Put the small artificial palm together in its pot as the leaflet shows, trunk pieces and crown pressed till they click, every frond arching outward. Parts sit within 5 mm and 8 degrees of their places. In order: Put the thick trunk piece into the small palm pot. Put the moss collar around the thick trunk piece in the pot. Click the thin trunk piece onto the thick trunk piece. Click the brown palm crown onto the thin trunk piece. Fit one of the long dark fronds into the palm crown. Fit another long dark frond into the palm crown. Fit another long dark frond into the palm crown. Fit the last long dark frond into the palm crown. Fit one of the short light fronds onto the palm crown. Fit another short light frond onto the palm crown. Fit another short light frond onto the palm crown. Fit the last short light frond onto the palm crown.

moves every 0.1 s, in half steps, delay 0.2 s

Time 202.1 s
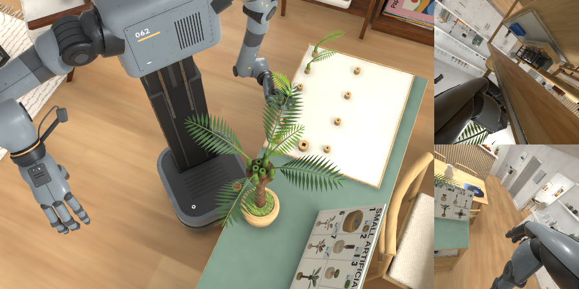C564 R405712324500600501542501409096t517487622i529606623m506607625r482607621e335713388 L542841459585475453548497588005t517464623i524442625m506442624r486457556e514760500

L500502502
L500504502
hold
L500502504
L502500504
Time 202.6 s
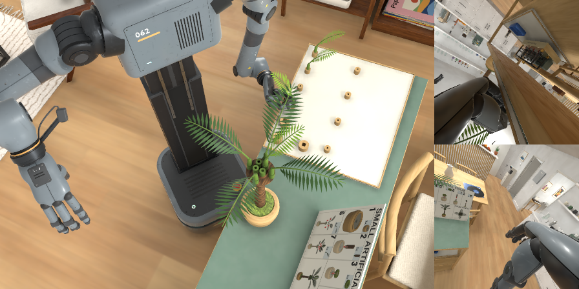C564 R405712324500600501542501409096t517487622i529606623m506607625r482607621e335713388 L542841459585475453548497588005t517464623i524442625m506442624r486457556e514760500

hold
L502502502
hold
L502504502
hold
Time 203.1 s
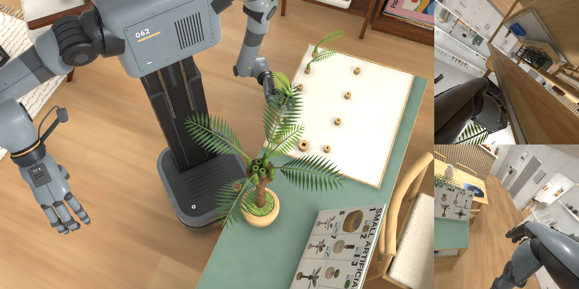C564 R405712324500600501542501409096t517487622i529606623m506607625r482607621e335713388 L543841459585475453548497588005t517464623i524442625m506442624r486457556e514760500

L504500504
hold
L502500502
L502502502
hold
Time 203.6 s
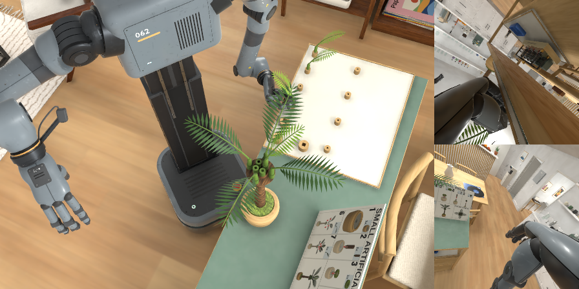C564 R405712324500600501542501409096t517487622i529606623m506607625r482607621e335713388 L543841459585475453548497588005t517464623i524442625m506442624r486457556e514760500

L500504502
hold
hold
L502500500t503476490i499516493m500511495
L500500502t501491497i500506498m500504498
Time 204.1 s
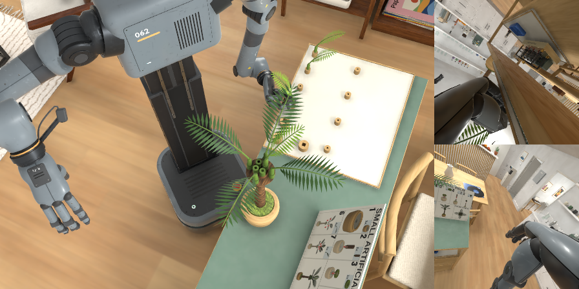C564 R405712324500600501542501409096t517487622i529606623m506607625r482607621e335713388 L543841459585475453548497588005t517464623i524442625m506442624r486457556e514760499

L490498507t500501500i500499500m500499500
L477494513t500501500i500499500m500499500
L467492518t500501500i500499500m500498500
L463492522t500502500i500499500
L459494524t500507500i501494500m500493500r500502504
